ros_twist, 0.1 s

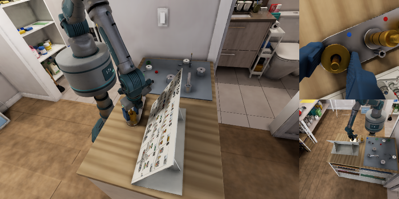R 459 -320 53, -16 17 -97, 57 82 5, 43. Base. Camera 694 -761 615, -23 68 -70, 97 25 -8

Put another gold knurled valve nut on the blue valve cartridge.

twist: {linear: {x: 0.012, y: -0.010, z: 0.000}, angular: {x: 0.00, y: 0.01, z: -0.68}}
gripper: {position: 0.037}
cmd_vel: {linear: {x: 0.000, y: 0.000}, angular: {z: 0.00}}
